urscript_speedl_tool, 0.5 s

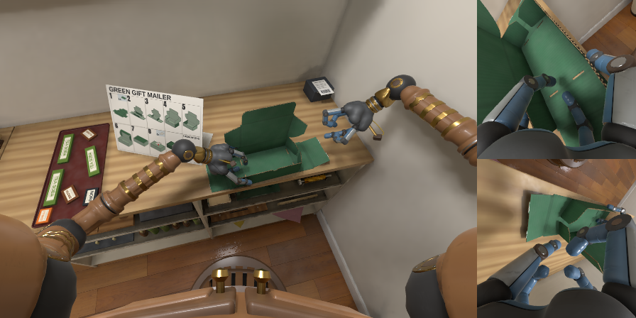R 378 689 562, -60 80 -7, -78 -56 27, 15, tips 0 0 178, 35 0 133, 0 34 132, -34 0 132. L 14 779 469, 72 66 20, 28 -1 -96, 149, tips 0 88 181, 14 0 179, 11 -80 183, -31 -1 174. Base. Head 1 57. Camera 823, 0 84 54, 100 0 0

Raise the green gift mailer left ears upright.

speedl(in_tool([-0.001, -0.001, 0.000, 0.00, 0.00, 0.00]), a=5) # right
rq_move(236) # right
set_thumb([0.000, 0.000, 0.000]) # right
set_index([0.000, 0.000, 0.000]) # right
set_middle([0.000, 0.000, 0.000]) # right
set_ring([0.000, 0.000, 0.000]) # right
speedl(in_tool([-0.021, -0.004, -0.024, 0.00, 0.00, 0.00]), a=5) # left
rq_move(80) # left
set_thumb([0.000, 0.000, 0.000]) # left
set_index([0.000, 0.000, 0.000]) # left
set_middle([0.000, 0.000, 0.000]) # left
set_ring([0.000, 0.000, 0.000]) # left
set_base([0.000, 0.000, -0.002])
set_head([0.00, 0.00])
